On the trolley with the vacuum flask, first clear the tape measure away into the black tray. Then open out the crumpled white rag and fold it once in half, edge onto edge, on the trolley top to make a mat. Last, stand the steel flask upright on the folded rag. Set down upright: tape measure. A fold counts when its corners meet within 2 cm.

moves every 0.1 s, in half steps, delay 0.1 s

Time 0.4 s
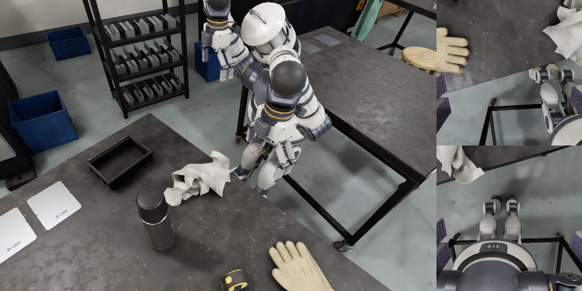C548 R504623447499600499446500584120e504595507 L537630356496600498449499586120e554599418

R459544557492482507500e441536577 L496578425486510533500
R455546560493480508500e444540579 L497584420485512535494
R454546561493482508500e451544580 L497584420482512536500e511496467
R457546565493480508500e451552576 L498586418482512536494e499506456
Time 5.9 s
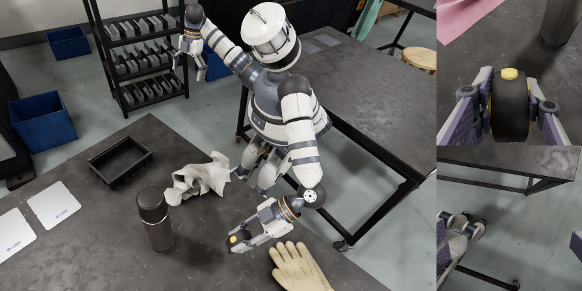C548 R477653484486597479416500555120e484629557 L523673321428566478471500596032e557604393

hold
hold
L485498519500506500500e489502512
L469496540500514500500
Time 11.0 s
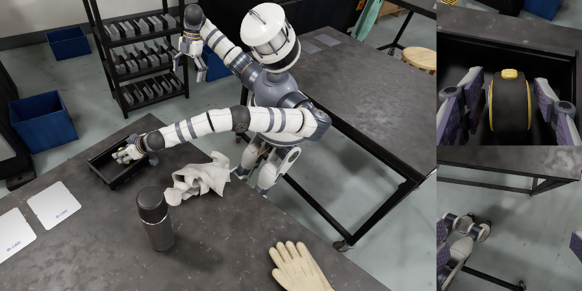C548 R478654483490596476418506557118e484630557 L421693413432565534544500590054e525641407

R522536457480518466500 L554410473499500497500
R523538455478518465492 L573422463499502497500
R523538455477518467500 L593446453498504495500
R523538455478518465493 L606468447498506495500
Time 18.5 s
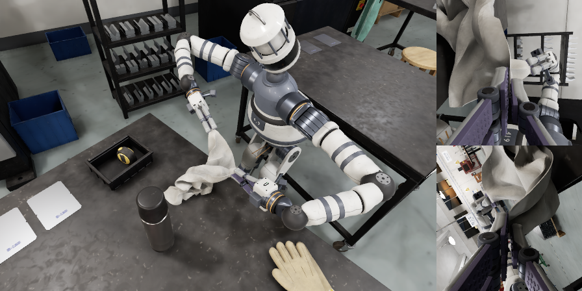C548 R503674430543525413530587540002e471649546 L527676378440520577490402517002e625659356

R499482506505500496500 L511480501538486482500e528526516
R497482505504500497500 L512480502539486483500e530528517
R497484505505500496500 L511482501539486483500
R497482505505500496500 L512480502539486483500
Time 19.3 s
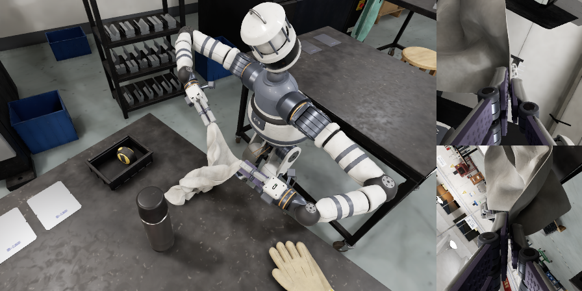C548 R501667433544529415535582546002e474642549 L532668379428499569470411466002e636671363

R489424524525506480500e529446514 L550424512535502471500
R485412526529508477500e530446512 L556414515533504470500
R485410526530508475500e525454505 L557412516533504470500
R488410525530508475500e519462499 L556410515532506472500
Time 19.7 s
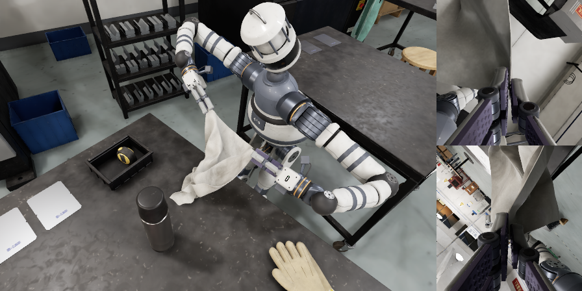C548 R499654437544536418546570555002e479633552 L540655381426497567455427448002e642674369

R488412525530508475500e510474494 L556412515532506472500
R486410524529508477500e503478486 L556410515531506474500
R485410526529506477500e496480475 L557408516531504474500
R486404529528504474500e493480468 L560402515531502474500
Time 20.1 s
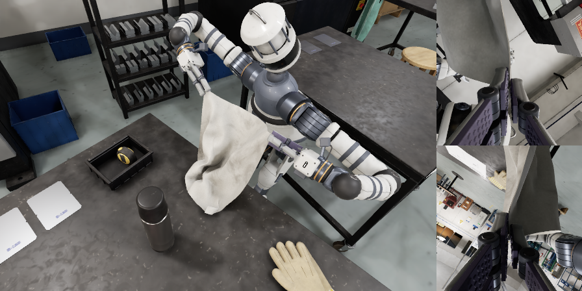C548 R496637442546545423558550564002e481627551 L551639384427498568442449437002e645674371

R484404528528502474500e492476461 L560402515531502474500
R485410526525502475500e497470460 L556410515528502474500
R488422521522502478500 L549420514526502478500
R492440514517502482500 L538440510520502484500
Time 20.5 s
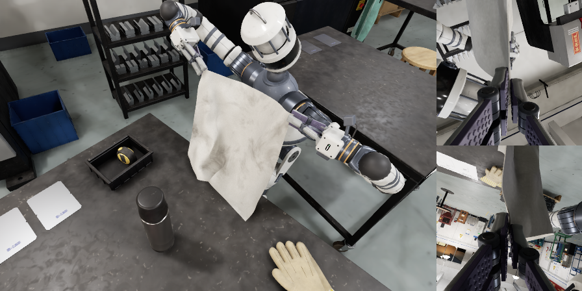C548 R493619448551551431566528569002e481622545 L562621387427498568435472429002e645670370

R494456510514500487500 L527454508515502490500
R497476505508500493500 L514474503507502495500
L506488501504502497500
R500498500
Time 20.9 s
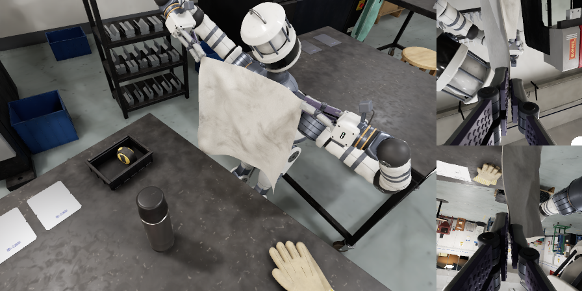C548 R492610450555553435569515571002e482617540 L567612388427498568433485427002e644668369

hold
hold
hold
hold
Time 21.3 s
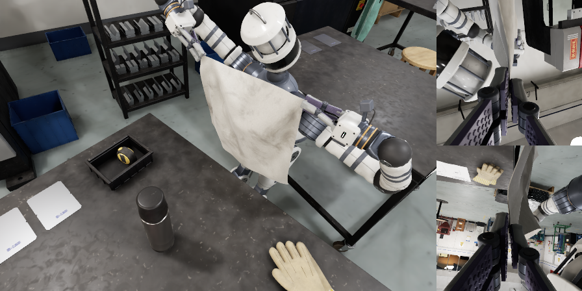C548 R492610450555552435569515571002e482617539 L568611388427497569432486428002e644668369

hold
hold
hold
hold
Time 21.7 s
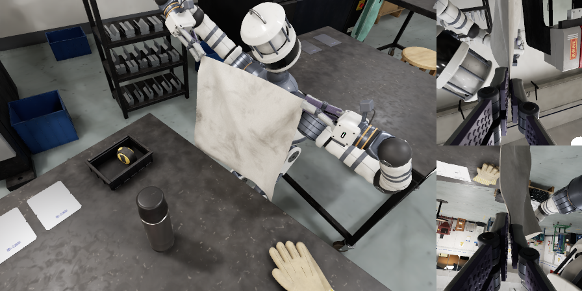C548 R492610450555552435569515571002e482617539 L568612388427497569432486428002e644668369

hold
hold
hold
hold
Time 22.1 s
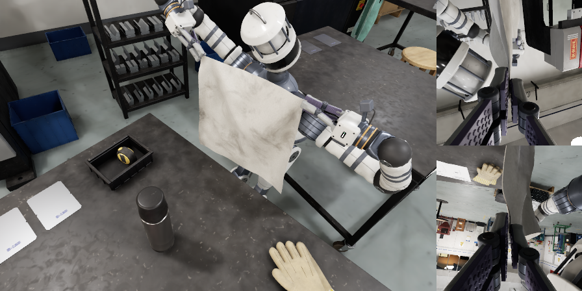C548 R492610450555552435569515571002e482617539 L568612388427497569432486428002e644668369

hold
hold
hold
hold
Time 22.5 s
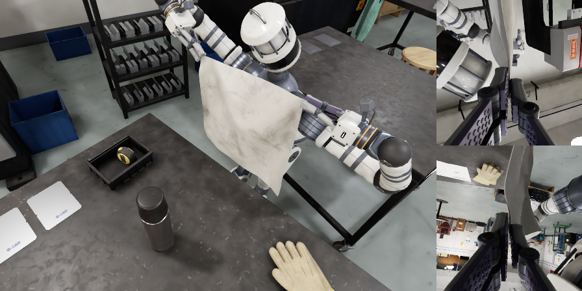C548 R492610450555552435569515571002e482617539 L568612388427497569432486428002e644668369

hold
hold
hold
hold
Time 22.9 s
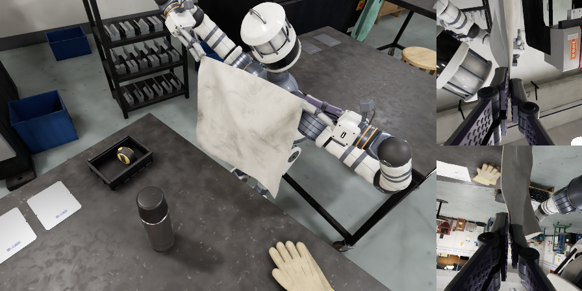C548 R492610450555552435569515571002e482617539 L568612388427497569432486428002e644668369

hold
hold
hold
hold
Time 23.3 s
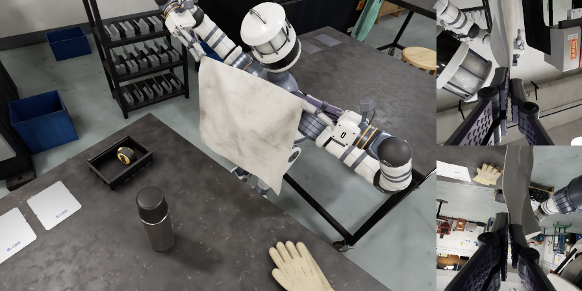C548 R492610450555552435569515571002e482617539 L568612388427497569432486428002e644668369

hold
hold
hold
hold
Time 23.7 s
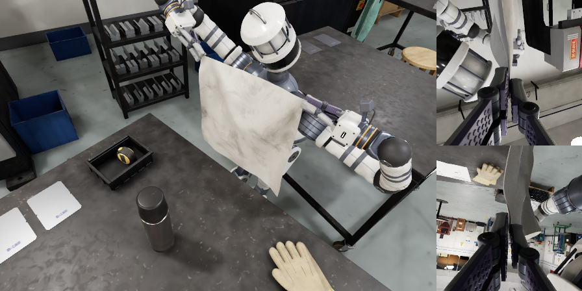C548 R492610450555552435569515571002e482617539 L568612388427497569432486428002e644668369

hold
hold
hold
R500518500502500497500 L499518497502500497500
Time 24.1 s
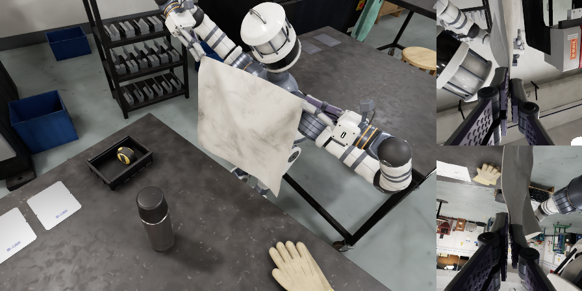C548 R492610450555552435569515571002e482617539 L568612388427497569432486428002e644668369

R500540500506498494500 L499540493504498493500
R501568503511496492500 L498566487508498491500
R499582502514496492500 L496582482510498487500
R493594496518496489500 L491594475509498484500
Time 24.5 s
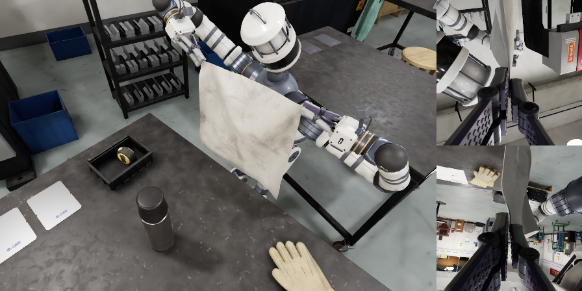C548 R492616450557553437568511572002e481620541 L567618387427498568432490427002e646671372

R485596487519496487500e473530483 L484598468510498483500
R471592470519498486500 L470592456514498478500
R458584456519502483500 L457584446520498477500
R445570442519504483500 L444570436521496475500
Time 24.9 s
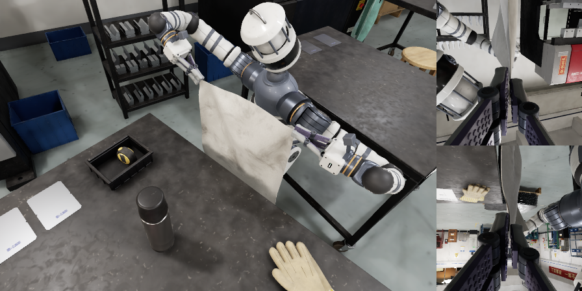C548 R490634448563555445567498574002e476625539 L565635381426499567433502426002e650675377

R439558433518506485500 L438558431519496479500
R434548426513508489500 L433548428517496482500
R429542421507512495500 L428540423515494485500
R428534420499516502500 L427532422509492489500
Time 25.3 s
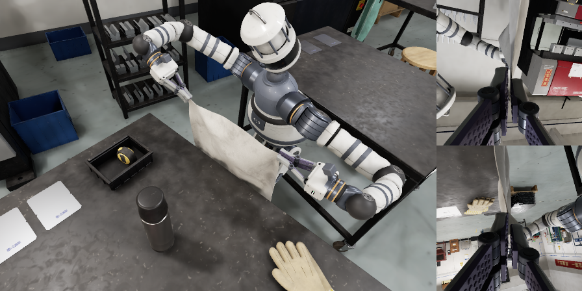C548 R479646436568554450567482572002e471627524 L554647369426500567435521427002e646670371

R428526420492520509500e492520433 L425526421
R428520420488520514500 L425522421499492497500
R426516419486520517500 L424518418501492498500
R426514419484520516500 L424512418501492498500
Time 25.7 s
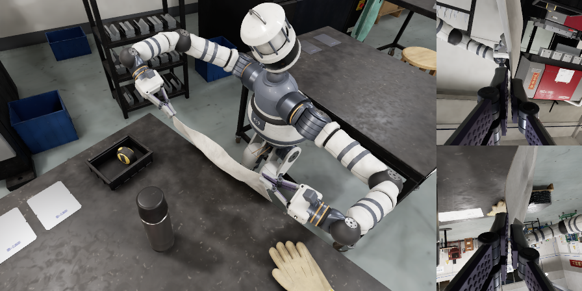C548 R466652421561555442575486565002e470631509 L541653354424501565438527427002e634663361

R428512420486522517500 L423510420498492499500
R430510424483522518500 L426508424498490499500
R434506429484524521500 L432508430498488499500
R437504433483526522500 L438504435499488502500
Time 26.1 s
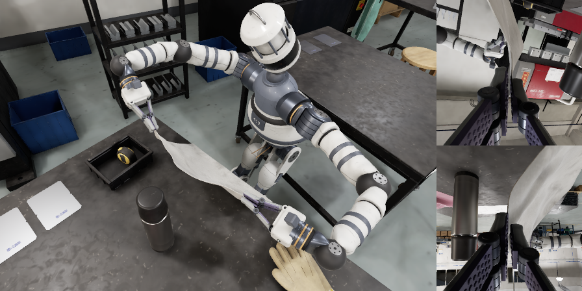C548 R451655405546554430583501555002e471636493 L526656337421503562441528424002e614655352

R439500436482528524500 L439500438499486502500
R441498437479528525500 L439498438499486502500
R444498441479526525500 L442496440497486501500
R451496452481524521500 L452496450497488501500
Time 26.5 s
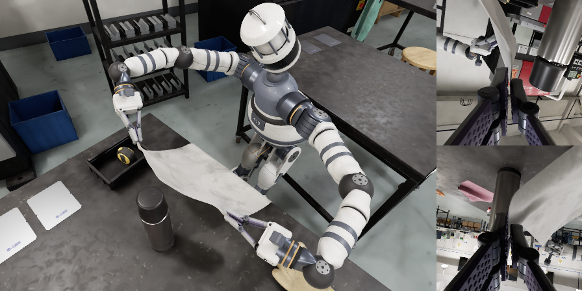C548 R442656395529552419589517543002e472637489 L516657327418503557446527420002e603653350

R463496463486518517500 L463496463499490502500
R478494478492512509500 L478496478
hold
hold
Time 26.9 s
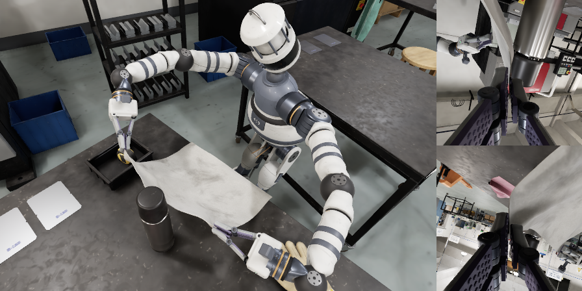C548 R436656387514546413591529530002e473638487 L509657320415503552451526417002e590654349

hold
hold
R500500500
R500500500499500502500
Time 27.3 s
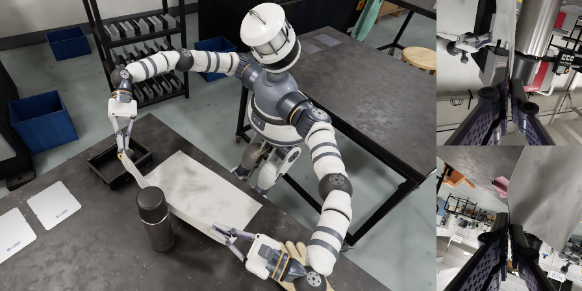C548 R435655387513546412591530529002e473638486 L509656319414503551451526417002e590654349

hold
hold
hold
hold
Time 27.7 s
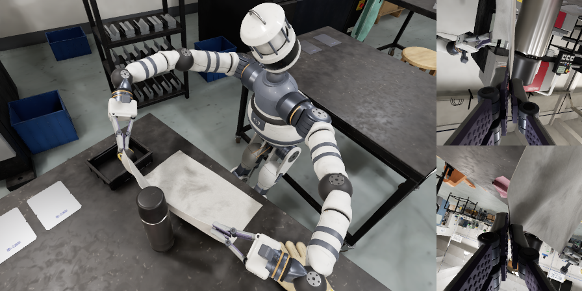C548 R435655387513546412591531529002e473638487 L509656319414503551451526417002e590654349

hold
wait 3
R509504508500494500500 L510502510493504505500
R518506517502486501500 L523506524487510511500
R527510529502476501500 L540510539480516519500
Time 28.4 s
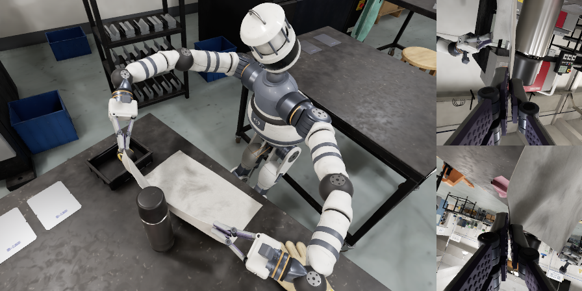C548 R436656388514546412590531531002e473638487 L510657320415503553449523417002e590654349

R533512535503470502500 L547512547476520523500
R538516539503466502500 L552516550473522524500
R540518539503466502500 L553518553470522525500
R539522540503468504500 L551522552470522525500
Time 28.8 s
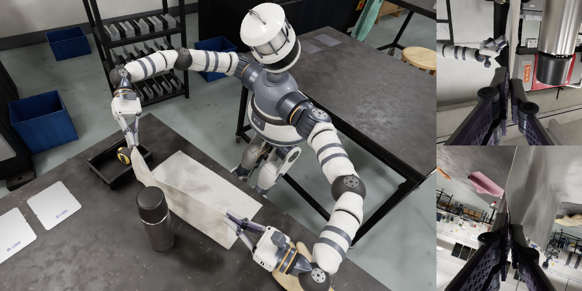C548 R442658394529548417582532547002e471639490 L518659329421500562438503421002e600655349

R536526538501470507500e487516523 L546526549469518526500
R532530536495474513500 L540530543469514526500
R529534535487480518500 L534532537468506528500
R529538535486484522500 L531536535467504530500
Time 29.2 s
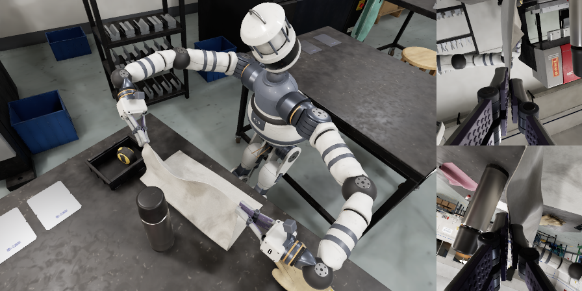C548 R448663401540549423571537560002e469641495 L526664337428500569433477430002e609657350

R529538535483484522500 L529538535465502529500
R527540534483484522500 L530540533465502529500
R527542534484484521500 L528542532467502530500
R526542535484484521500 L528542532468502528500
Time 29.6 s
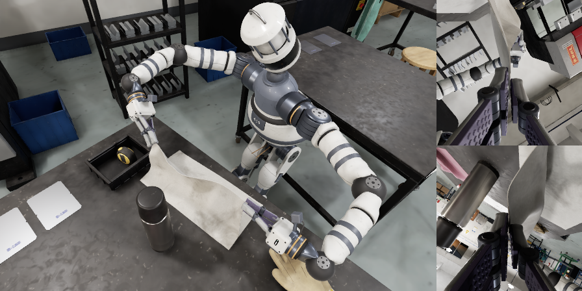C548 R453670407541546421558553561002e465644509 L531671344428502569439450438002e617659353

R528540536483486522500 L527540534466502527500
R528542536480490523500 L527540534464504523500
R529542535478496522500 L529540535461506520500
R529544535476498523500 L530542533461508517500
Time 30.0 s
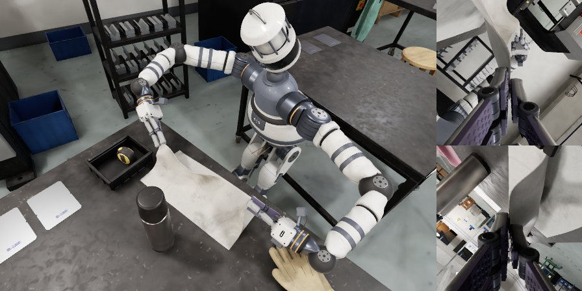C548 R458678413540542419545568557002e464649520 L536679350428505570449428453002e625661355

R528542536476500523500 L528540532461508517500
R528540536476500523500 L527540534461508517500
R528542536477500521500 L527538534461508517500
R527542534478498522500 L527540534459508516500
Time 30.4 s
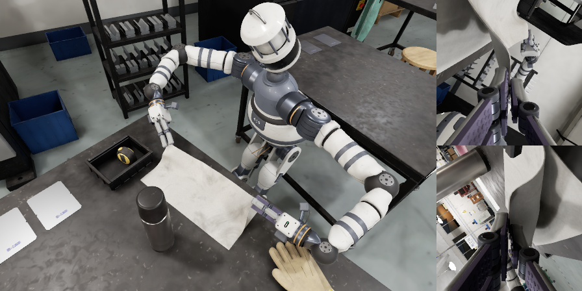C548 R464686420534534412534582545002e465656533 L542686357430515570456414475002e631662359

R525544533481498521500 L525540530459508516500
R522544526490496522500e515536534 L522542526459508511500
R521546523501496523500e511518525 L520542522460508510500
R519542520507496525500 L518542521459508507500
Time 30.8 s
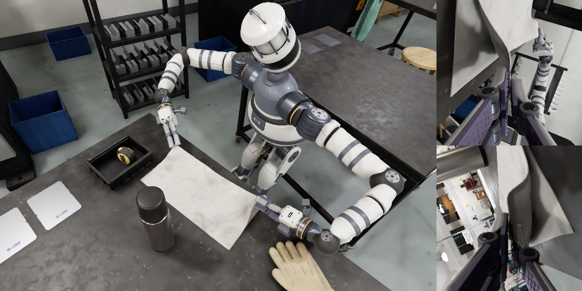C548 R468694426530530409521591537002e468665542 L546694362431527568464407501002e637663363

R517544519510496524500 L517542519462508506500
R512536516507496520500 L515534515468506505500e515498513
R508528511506496515500 L510526510475506504500e511494509
R505516507504498509500 L506516506
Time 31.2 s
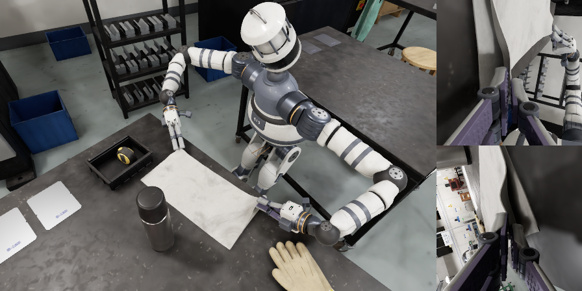C548 R471701429528538412507591541002e469664544 L549701366433539563469408524002e641664366

L503508504493502501500
L500502500
hold
hold
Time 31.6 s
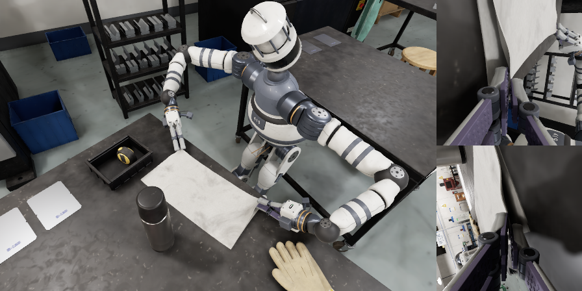C548 R471703430527540412504591542002e470664544 L549703366434542562469409529002e642663367

R500496500 L500496500
R500494500500500500516 L500494500500500500516
R500494500 L500494500
hold
hold
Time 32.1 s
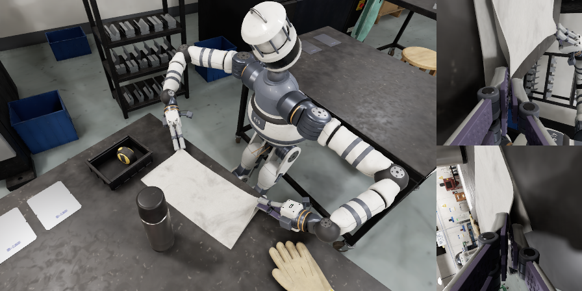C548 R471702430527540412504591542002e470663545 L549702366434542562469409529002e642663367

hold
hold
R499498502 L503498499
R495494513 L510494490
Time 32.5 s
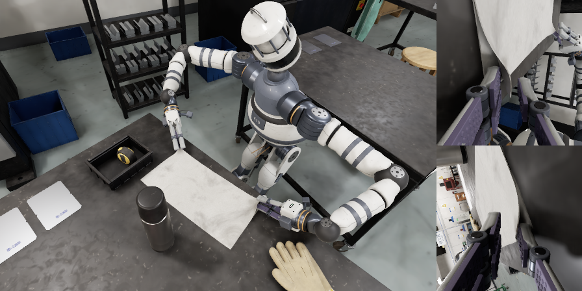C548 R471702430527540412504591542018e470663545 L549702366434542562469409529018e642663367

R491488529 L521488479
R488482542 L530482471
R488476542 L533476470
R489464540 L530464471
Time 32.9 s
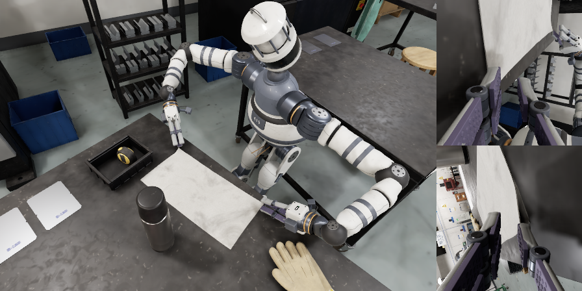C548 R470699435527540412504591542018e472662548 L553699363434542562469409529018e644663368

R490452534 L525452475
R491436529 L521438479
R491430525 L520430481
R494434519 L515436485
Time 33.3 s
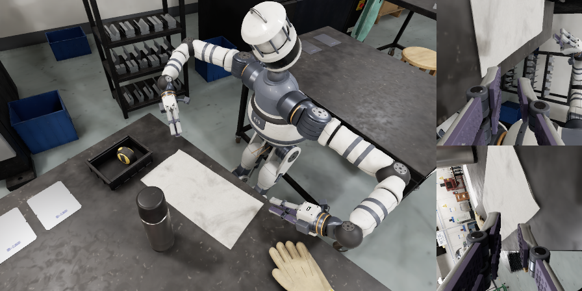C548 R468690442527540412504591542018e475659555 L558690358434542562469409529018e645663369

R497450514 L510450490
R499472506 L505470496
R499488502
hold
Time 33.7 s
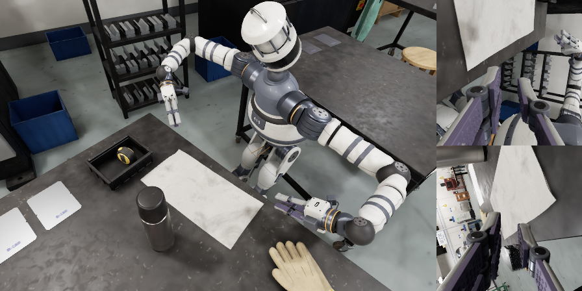C548 R467682444527540412504590543018e477656557 L560681356434542562469409529018e645663369

hold
hold
R499496506502502501507 L481498494490500506507
R498492515503504502517 L461494487480500512517
R499488522504506505500e515502522 L442490481470500517500
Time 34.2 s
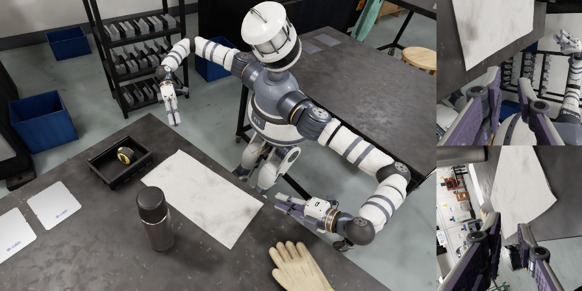C548 R467681444527540412504590543018e477656557 L559681356433542561470409530018e645663369

R498488524504506505527 L434488479464498519527
R500486525506506506500 L430488477461498520500
R497482526506506506513 L430484477461498520519
R499484527506506506500 L431486475461498520500
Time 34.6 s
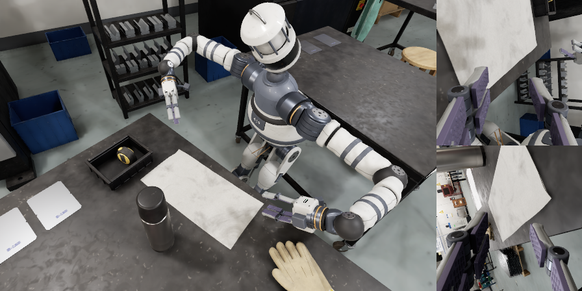C548 R466679449522543413503589545045e480656561 L548679352428547552480415549045e640662365

R497486526504508505510 L430486477461498520511
R500486525505506503500 L430486477460498521500
R498484524505508503511 L430486477460498521511
R500486525506506506500 L429488476460498521500
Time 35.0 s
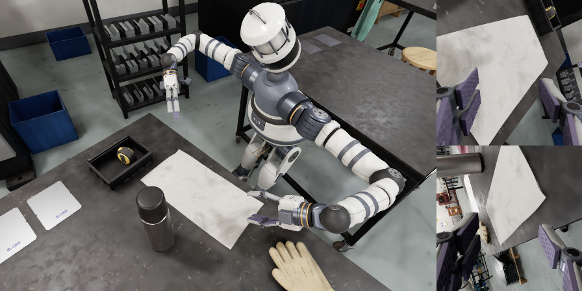C548 R466676454516547413503588548064e483655565 L535677348423549540489428568065e635661361

R499486527506506506511 L430488477461498520511
R499486527506506506500 L430486477460498521500
R499484527505508503511 L431486475460498521511
R498484524504508505500 L431486475460498521500
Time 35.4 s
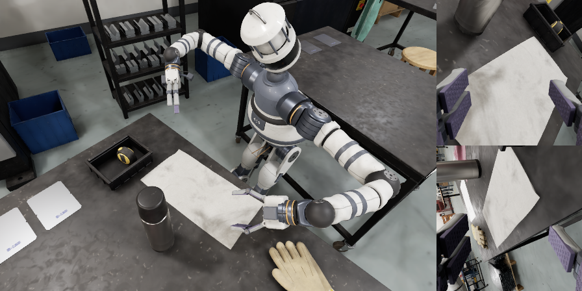C548 R466673459511551414502586551084e486655569 L522674343416547528497446584085e629659358

R498484524504506505511 L431486475463496521511
R497486526506506506500 L429486476462496522500
R499484527507506504511 L430486477460498521511
R499486527507508504500 L430486477460498521500
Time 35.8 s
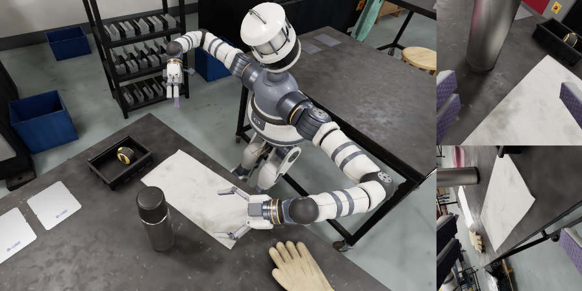C548 R465670463505553416502584554104e490656572 L509672339410541516503468595105e623657355

R500484525506508506508 L433486476461498520507
R499488522504506505500 L441488478467496518500
R499488518503504502500 L452490482473498515500
R499494511502502501500 L469496490483498509500
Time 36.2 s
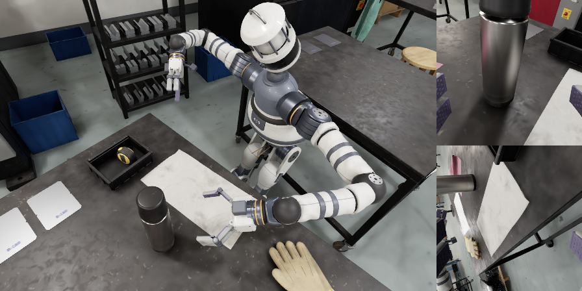C548 R465668468499557418502582557120e492657574 L497669335406533507505492600120e615656352

hold
hold
hold
L484502500
